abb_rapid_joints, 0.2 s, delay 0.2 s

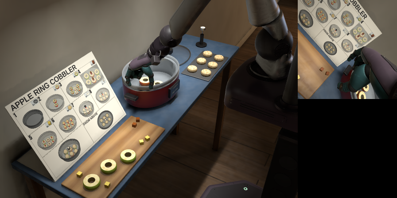R joints -45 28 -20 123 -13 -7 23, 460 199 193, 1 -4 -100, 94 34 -1, 46, tips 15 5 124, 15 88 125, 6 44 74, -10 40 66, -22 40 59. Torso joints 779. Base. Camera -172 1027 890, 47 -66 -59, -82 -57 -2
MoveAbsJ [-44.5,28.5,-19.7,123.3,-13.3,-6.6,23.4], vmax, fine, tool0;
g_MoveTo 45.7;
Set_thumb [14.6,5.1,124.2];
Set_index [14.8,88.1,125.2];
Set_middle [6.3,43.5,74.3];
Set_ring [-10.0,40.3,66.1];
Set_little [-21.6,39.6,59.3];
Set_torso [779.3];
Set_base [0.0,0.0,0.0];

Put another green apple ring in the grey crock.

MoveAbsJ [-83.0,40.0,-43.8,117.6,7.2,3.8,34.0], vmax, fine, tool0;
Set_thumb [14.6,5.2,124.2];
Set_index [14.8,88.7,125.1];
Set_middle [6.3,43.5,74.4];
Set_ring [-10.0,40.3,66.2];
Set_little [-21.3,39.6,58.6];
